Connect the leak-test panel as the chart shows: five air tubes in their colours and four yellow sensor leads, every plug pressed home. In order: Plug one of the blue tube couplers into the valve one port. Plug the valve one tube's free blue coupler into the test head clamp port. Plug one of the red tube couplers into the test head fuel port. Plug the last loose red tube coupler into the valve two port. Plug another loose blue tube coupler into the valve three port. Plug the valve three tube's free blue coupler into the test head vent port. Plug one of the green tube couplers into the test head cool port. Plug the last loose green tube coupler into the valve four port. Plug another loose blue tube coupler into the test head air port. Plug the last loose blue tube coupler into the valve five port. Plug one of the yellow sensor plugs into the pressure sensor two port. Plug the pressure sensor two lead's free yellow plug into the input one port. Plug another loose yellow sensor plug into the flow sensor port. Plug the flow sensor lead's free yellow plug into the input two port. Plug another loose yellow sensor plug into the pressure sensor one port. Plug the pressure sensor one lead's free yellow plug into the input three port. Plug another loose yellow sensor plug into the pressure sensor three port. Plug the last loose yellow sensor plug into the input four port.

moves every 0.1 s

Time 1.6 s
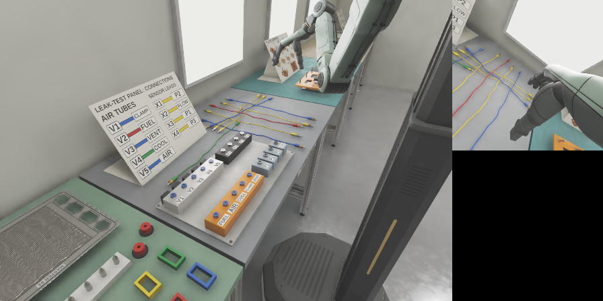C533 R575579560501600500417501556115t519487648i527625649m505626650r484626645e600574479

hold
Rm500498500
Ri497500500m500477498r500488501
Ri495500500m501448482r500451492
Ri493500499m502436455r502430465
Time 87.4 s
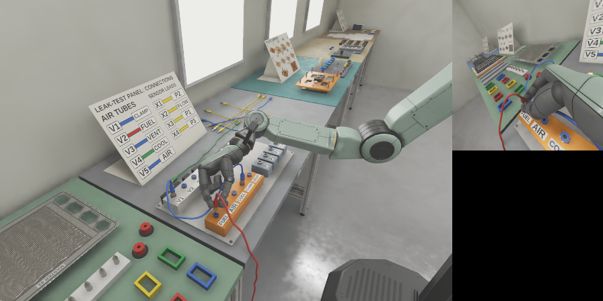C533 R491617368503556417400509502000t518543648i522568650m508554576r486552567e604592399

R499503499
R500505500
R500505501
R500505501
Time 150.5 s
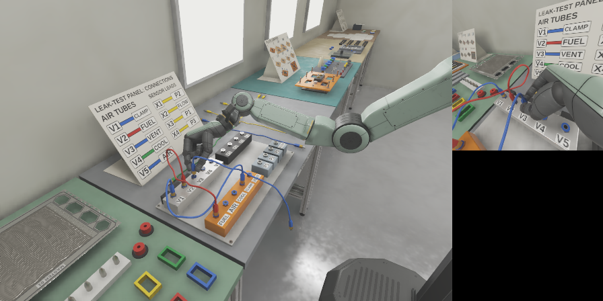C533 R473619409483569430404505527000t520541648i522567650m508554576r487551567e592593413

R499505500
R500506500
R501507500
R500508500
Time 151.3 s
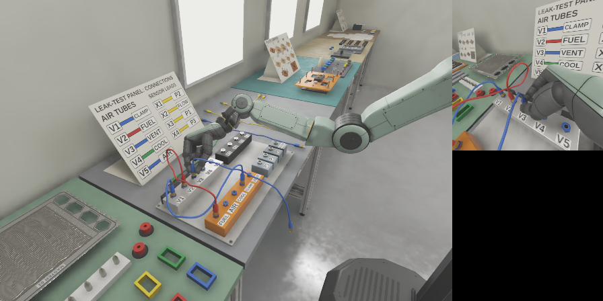C533 R472621409483569430404504528000t520541648i522567650m508554576r487551567e592593413

hold
R500500500
hold
hold
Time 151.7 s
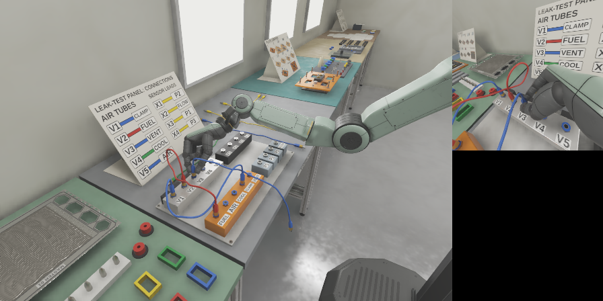C533 R472621409483569430404504528000t520541648i522567650m508554576r487551567e592593413

hold
hold
hold
hold
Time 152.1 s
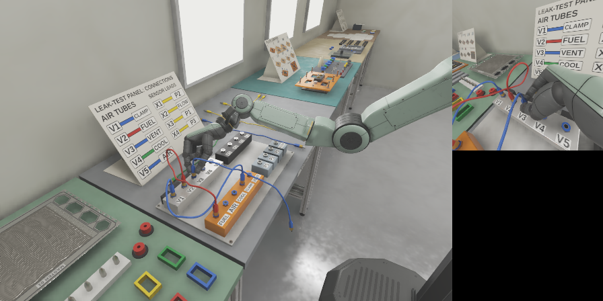C533 R472621409483569430404504528000t520541648i522567650m508554576r487551567e592593413

hold
hold
hold
hold
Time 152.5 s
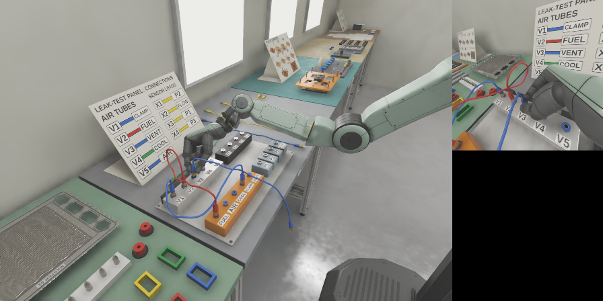C533 R472621409483569430404504528000t520541648i522567650m508554576r487551567e592593413

R501503500
R501506500
R501509500
R500512500
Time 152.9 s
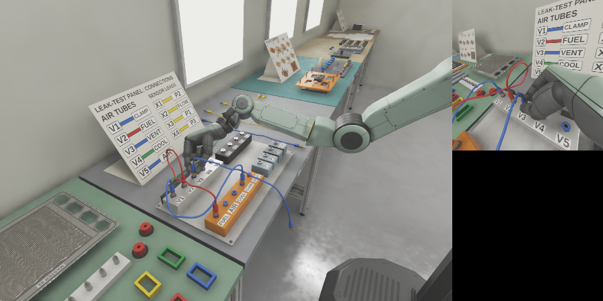C533 R472621409482569430404503528000t521541648i522567650m508554576r487551567e592593413

hold
hold
R501507499
hold
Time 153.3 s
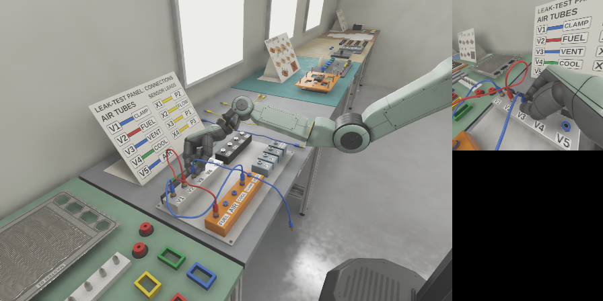C533 R472622409482569430404503528000t521541648i522567650m508554576r487551567e592593413

hold
R501508499
R501509499
hold
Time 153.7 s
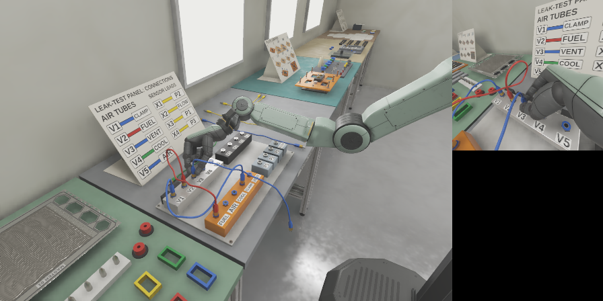C533 R472622409482569430404503528000t521541648i522567650m508554576r487551567e592594413

hold
R501506499
R501503499
R501501499
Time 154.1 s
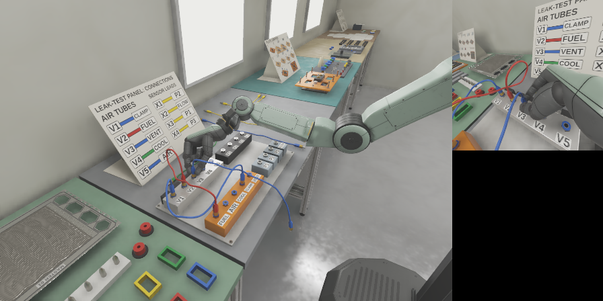C533 R472622409482569430404503528000t521541648i522567650m508554576r487551567e592594413

R501499500
R501499500
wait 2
R500499500t502514496i502487496
Rt501500500i500499500
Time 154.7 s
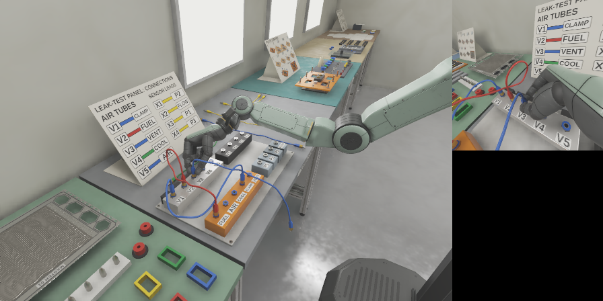C533 R472622409483569430404504528001t520541648i522567650m508554576r487551567e592594413

Rt500499500i500501500
hold
Rt500500499i500500499
Rt501499500i500501500
Rt500496500i499505500m500500501r500500501
Rt500493500i499510499m500501504r500498506
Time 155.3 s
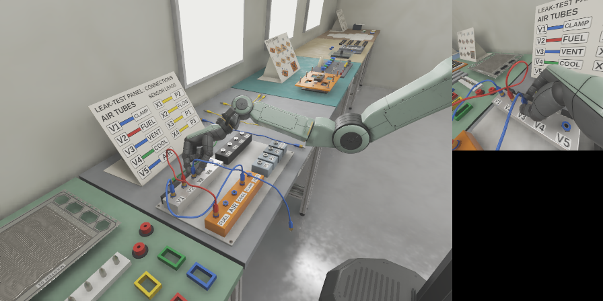C533 R472622409483569430404504528005t520538648i521570650m508554576r487551567e592593413

Rt499495500i499508499m500498508r500497508
Rt500498500m500499505r500497508
Rt500501501i500501501m499499507r500499506
Rm499500506r500500504
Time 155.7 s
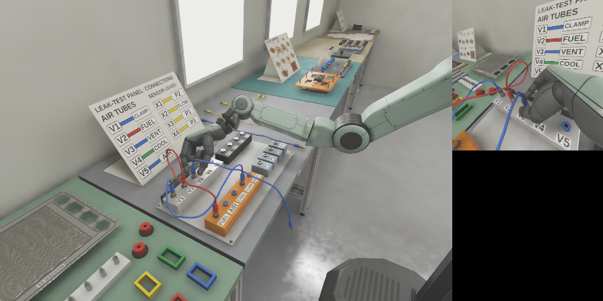C533 R472622409483569430404504528014t520533649i521579650m508553584r487548577e592593413

Rt500501500m500499505
Rm500500502r500500502
R501496503m500500501
R503489510
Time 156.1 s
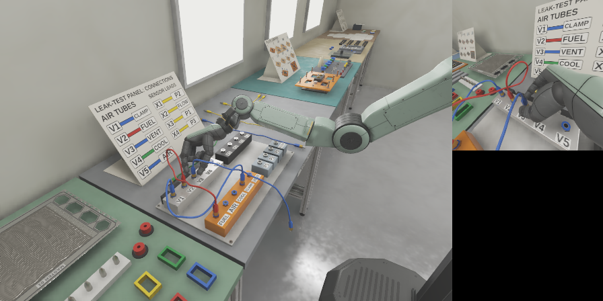C533 R473621410483569430404504528012t520534649i521578650m508552589r487548580e592593413

R506481516501502500500m500500501
R510475520501504501500
R515475519501506502500t499497500i499503499
R518478514502510502500
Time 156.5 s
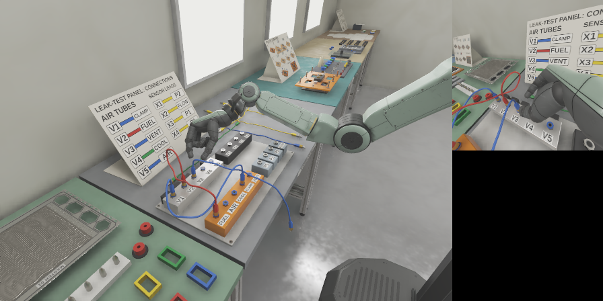C533 R477611418477570432406502534013t520534649i521579650m508552589r487548580e596596415

R520481510503512502500t500497500i499503500
R523479509504514503500
R525478510504515503500
R526477510504516503500
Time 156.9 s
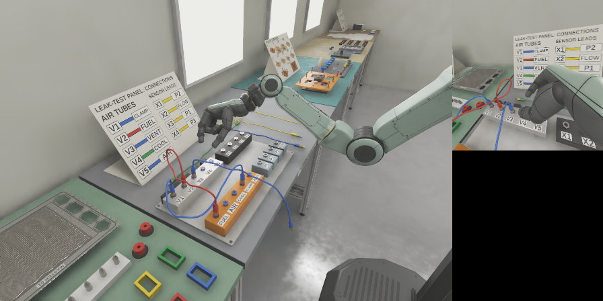C533 R486602423460572443415495553017t519531649i520582650m508552590r487548580e606605411

R527477510505517503500
R527477509506517503500
R527478509505516503500
R529482505505516503500
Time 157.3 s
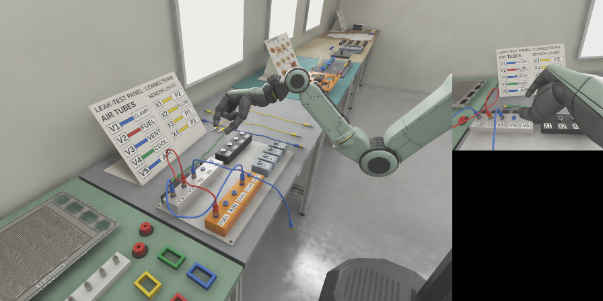C533 R498591428444574462433486573017t520531649i520582650m508552590r487548580e615611405

R532486500505517503500
R538493491505517503500
R542500481504517504500
R544506474504516504500
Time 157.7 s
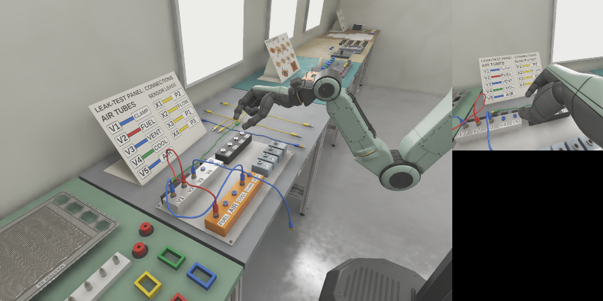C533 R514587425432572484455477587017t520531649i520582650m508552590r487548580e628618395

R544510471504515504500
R542511471503514504500
R539511472503514503500
R537511474503513503500
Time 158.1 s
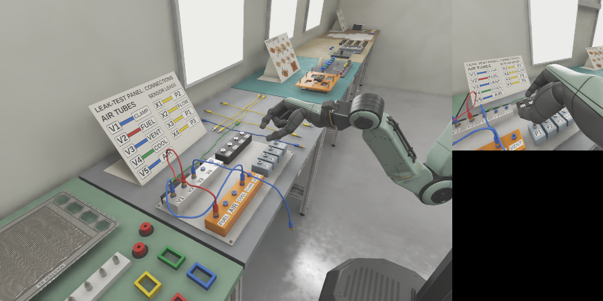C533 R531591415427568501475471592017t520531649i520582650m508552590r487548580e648622387

R536510475503512503500
R535510475503512502500
R534509475503511502500
R533509475503511502500
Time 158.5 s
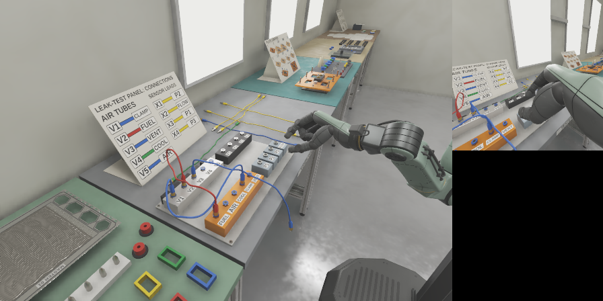C533 R547594404425564519495466594017t520531649i520582650m508552590r487548580e661623388

R534513475502511501500
R536518474502512500500
R533526476501511498500
R523538484497506495500
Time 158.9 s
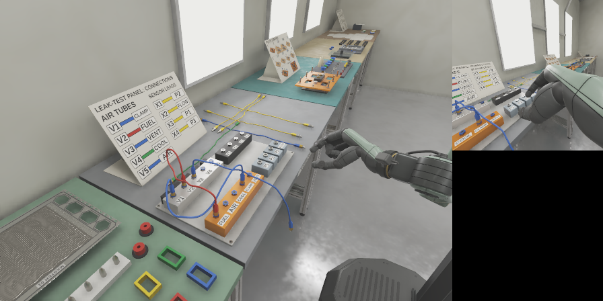C533 R564602392429561536514462591017t520531649i520582650m508552590r487548580e663623390

R513547493493502492500
R506551499491499491500
R502552502489497490500
R500551504488497490500
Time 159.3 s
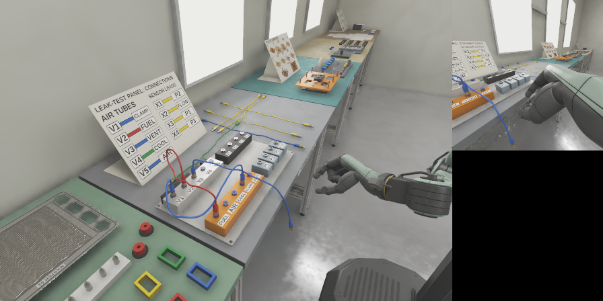C533 R568625391437573528510473596017t520531649i520582650m508552590r487548580e669622395

R500551504488498490500
R500552503488498491500
R500551503488498492500
R500548504488498493500
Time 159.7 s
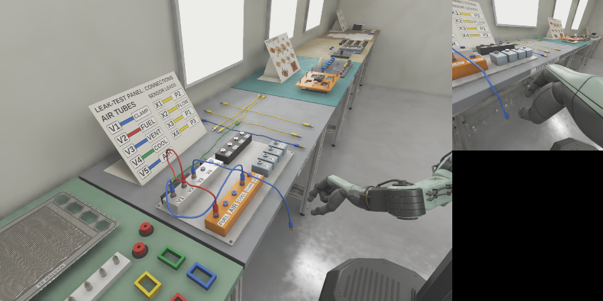C533 R568646392445583513506488599017t520531649i520582650m508552590r487548580e675621396

R500540503490499494500
R500527502493499496500
R500515501496499497500
R500506500
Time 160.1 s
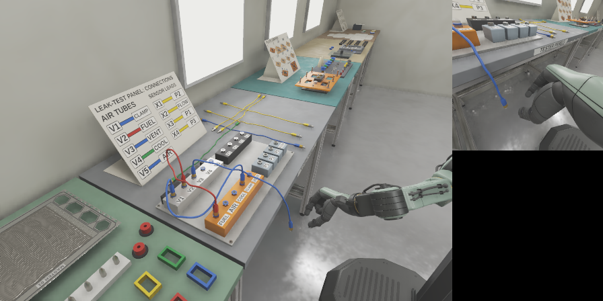C533 R568662392452588500504501600017t520531649i520582650m508552590r487548580e677621395

R500501500499500500500
hold
hold
hold
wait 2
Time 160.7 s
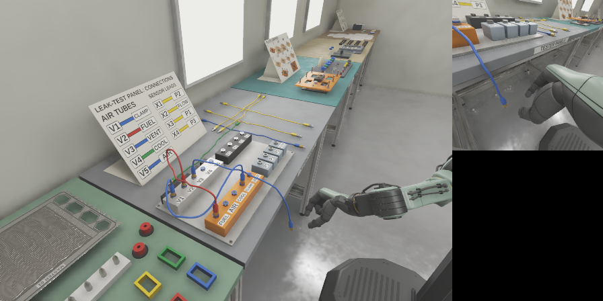C533 R568662392452588500504502600017t520531649i520582650m508552590r487548580e677621395

R487498495501502499500
R474497490502504499500
R471503492502503499500
R475510497501502499500
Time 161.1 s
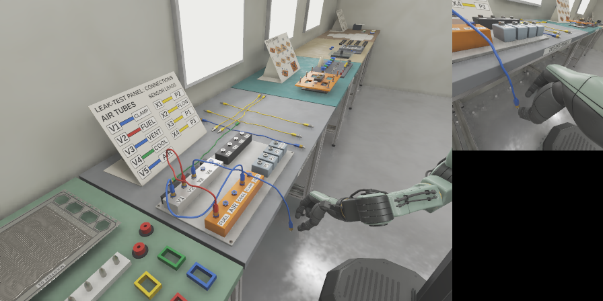C533 R558663390453588504508500600017t520531649i520582650m508552590r487548580e667622390

R482513500
R487512501
R493507501
hold
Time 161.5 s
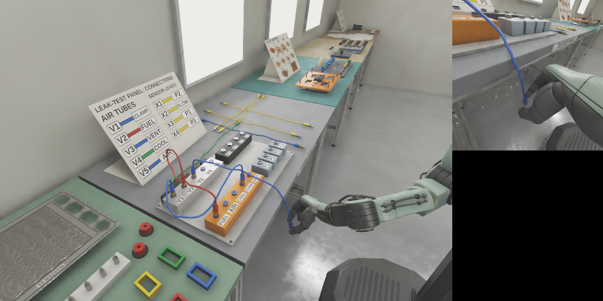C533 R553667390454588504508500600017t520531649i520582650m508552590r487548580e661623388

hold
Rt500502500i500498500
Rt500505500i501494500
Rt500505500
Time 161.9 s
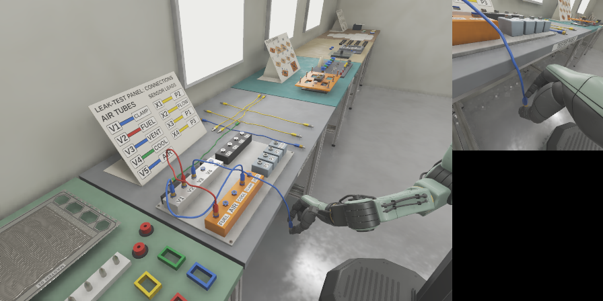C533 R553667390453588504508500600013t520534649i521578650m508552590r487548580e661623388

Rt500505500i501494500
Rt500504500i501494500
Rt500503500i501495500
Rt499504500i500494500
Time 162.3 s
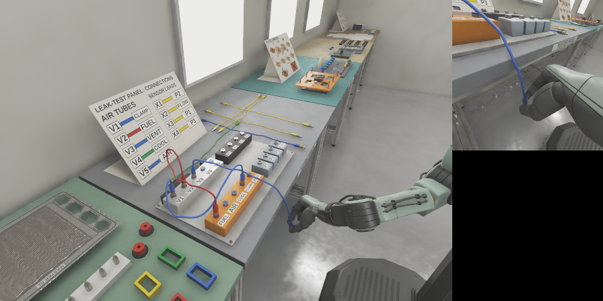C533 R553667390453588504508500600004t520538649i522571650m508552590r487548580e661623388

Rt500504500i500495500
Rt500504500i500494500
Rt501504499i501494498
Rt502515495i503485494m500500497r500501497
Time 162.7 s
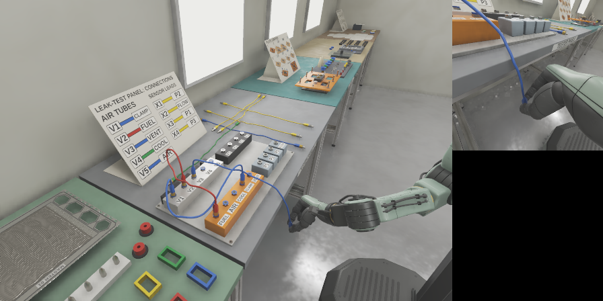C533 R553667390453588504508500600001t519540649i522568651m508552589r487548580e661623388

Rt503525490i505476489m500499496r500500496
Rt503528489i505474488
Ri505473488m500500496r500500497
Rm500500496r500500497
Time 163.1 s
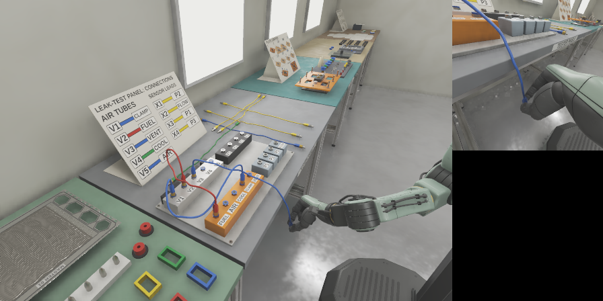C533 R553667390453588504508500600000t519542648i522567650m508552584r487549575e661623388

Rm500500496r500500497
Rm500500496r500501497
Rt505526490m500500496r500501497
hold
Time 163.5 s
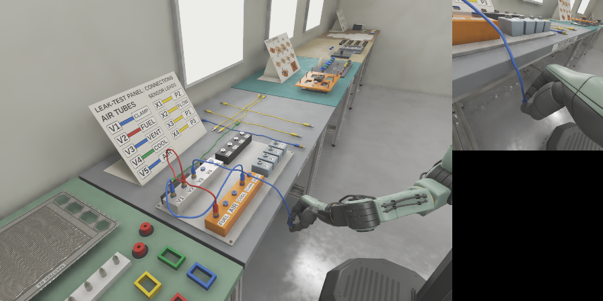C533 R553667390453588504508500600000t518542648i523567650m508552579r487549571e661623388

Rm500501497r500501497
hold
hold
R506486496500499505500m500501498r500501498
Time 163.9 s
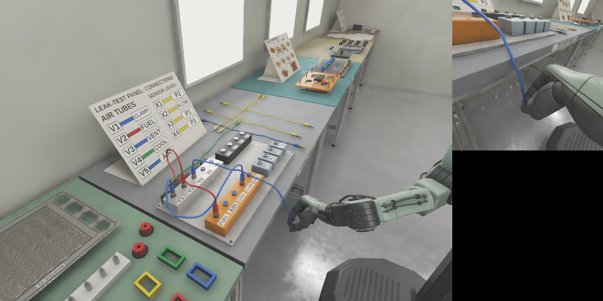C533 R553667390453588504508500600000t518542648i523567650m508553577r487550569e661623388

R513472492500497510500
R516462493500497513500
R514456495500499514500
R506452499500502512500
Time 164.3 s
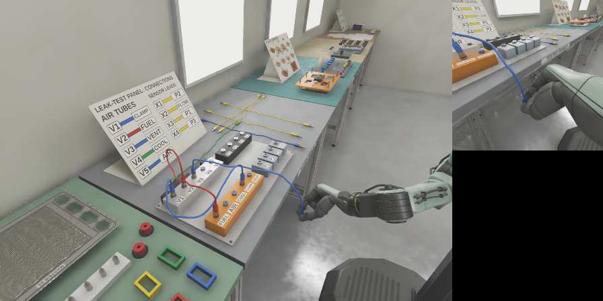C533 R559648387437577503505501600000t518542648i523567650m508554575r486551567e671622393

R498451503500504510500
R492451507501506510500t506527490i504474488r500501500
R490451509501508509500
R490451510501509508500
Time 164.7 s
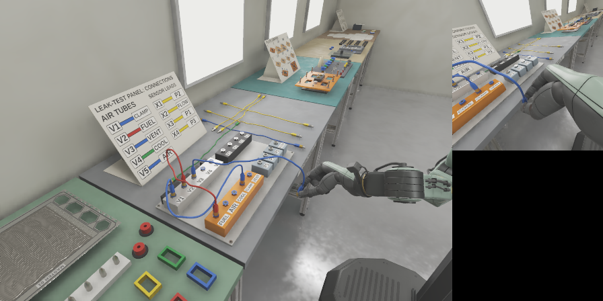C533 R555626390427568510515501599000t519542648i523567650m508554575r486552567e667622391

R488452511501508508500
R484454513501507506500
R479459515500505502500
R471473518498501496500
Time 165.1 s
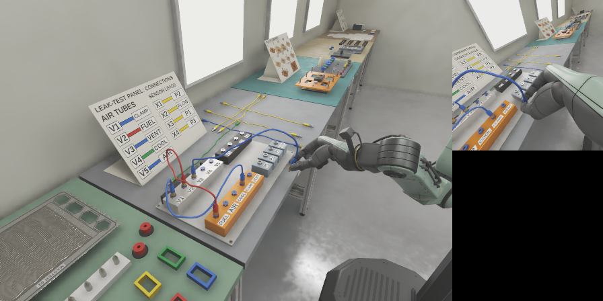C533 R549608396425563517523502597000t519542648i523567650m508554575r486552567e653623384

R464487521496497490500
R466498521496495487500
R471504518496495488500t507526490
R479504512497496491500
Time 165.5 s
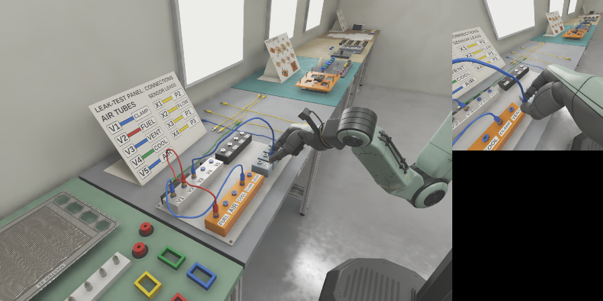C533 R534607406437577507517505598000t519542648i523567650m508554575r486552567e634620382

R488503507498497494500
R495502503
hold
hold
hold
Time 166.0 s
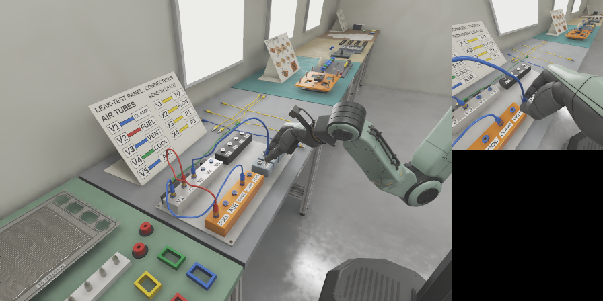C533 R532607407440580504515506599000t520542648i523567650m508554575r486552567e630618383

hold
R499500499
hold
hold
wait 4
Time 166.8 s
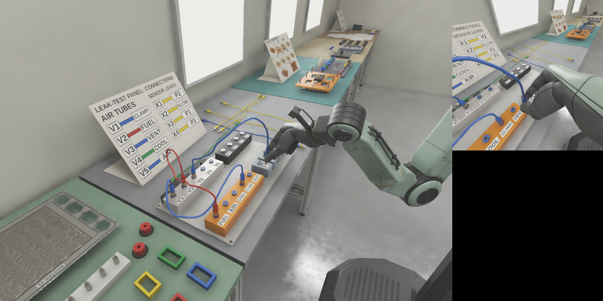C533 R531607406440580505515506599000t520542648i523567650m508554575r486552567e630618382

R486504502
R473508504500500499500
R472511504t507527489
R477514503
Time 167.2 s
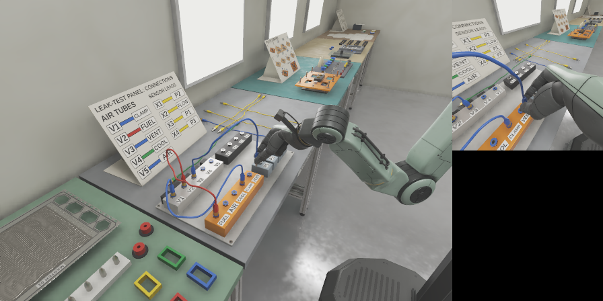C533 R522611408441580505515506599000t520542648i523567650m508554575r486552567e624617383

R488517502
R496516501
R500511500
hold
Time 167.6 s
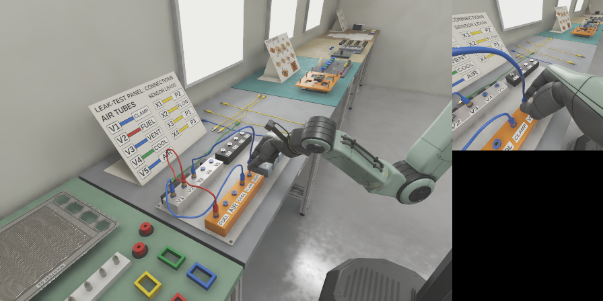C533 R519617409441580505516506599000t520542648i523567650m508554575r486552567e625617383

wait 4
R500499500
hold
hold
hold
R500500501
R500501501
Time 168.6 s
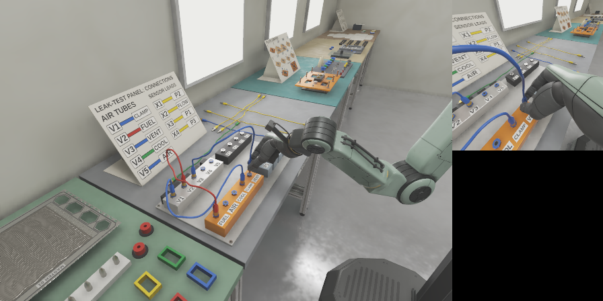C533 R519617408440580505515506599000t521542648i523567650m508554575r486552567e625617383

R501502501
R501504501
R500505500
R499505500
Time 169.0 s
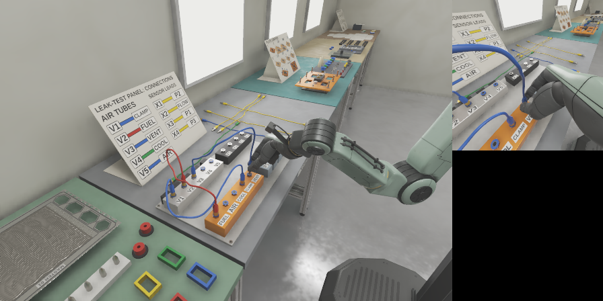C533 R519619409440580505516506599000t521542648i523567650m508554575r486552567e626617383

R500504500
R500505500
R500506499
R500507499
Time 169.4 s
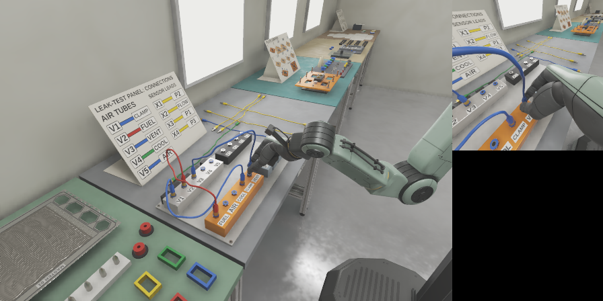C533 R519620409440580505516506599000t521542648i523568650m508554575r486552567e627617383

R500506499
R500500500
hold
hold
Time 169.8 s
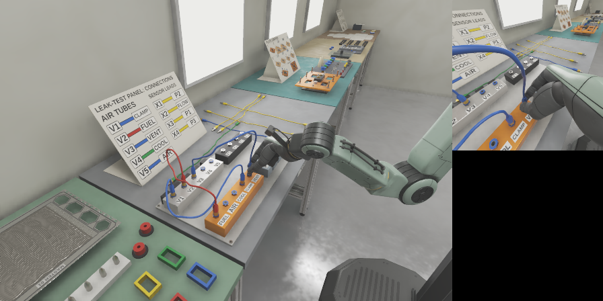C533 R519621409440580505516506599000t521542648i523568650m508554575r486552567e627618383

hold
hold
hold
R500503499
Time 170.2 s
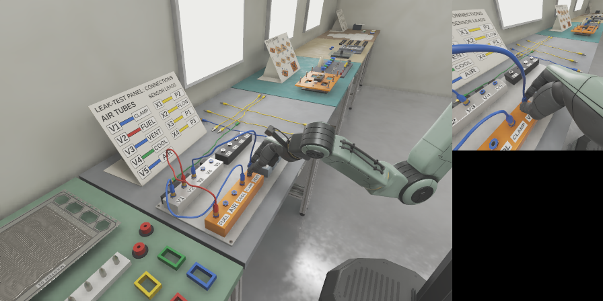C533 R519621409440580505516506599000t521542648i523568650m508554575r486552567e627618383

R500506499
R500509500499500499500
R500511500
R499510499
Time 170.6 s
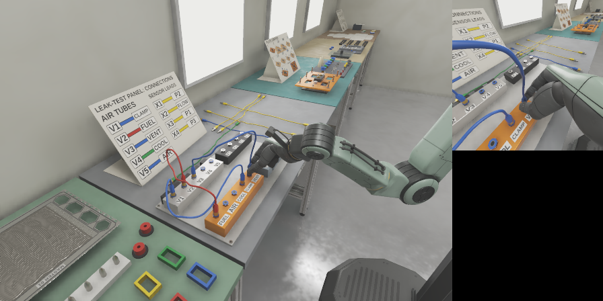C533 R519622409440580504516506599000t523542648i523567650m508554575r486552567e627618384

hold
hold
hold
R500504499
R500501499
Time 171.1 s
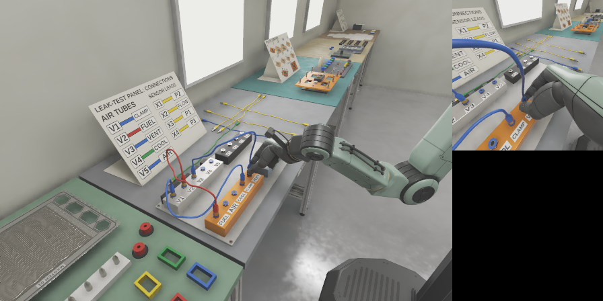C533 R519622409440580505516506599000t523542648i523567650m508554575r486552567e627618383

R500499499
R500497499
R500497499
hold
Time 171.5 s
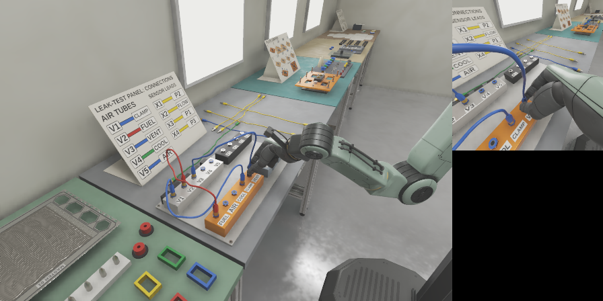C533 R519622409441581504516506599000t521542648i523568650m508554575r486552567e627618383

hold
R500500500500500500500
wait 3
Rt503516495i502483494
Rt500503499i500497499
Rt500499500i500501500
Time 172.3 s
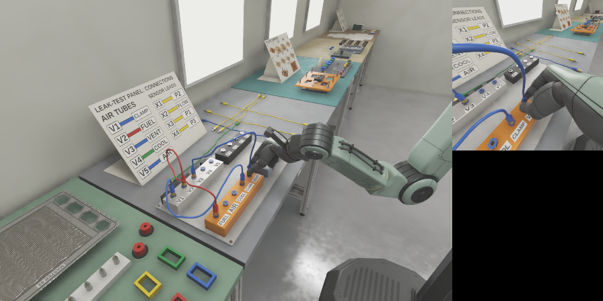C533 R519622409441581505516506599000t521541648i523568651m508554575r486552567e627617383

hold
Rt500499500
Ri500500499
Rt501496500i500503500
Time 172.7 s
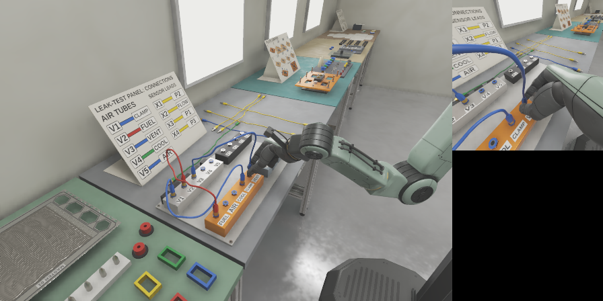C533 R519622409441581504516506599003t521540649i523570650m508554575r486552567e627617383

Rt500493500i498509500m500499506r500498505
Rt499494500i498509500m500498509r500499506
Rt498498500i498505500m500498509r500499506
Rm500501505r500499506
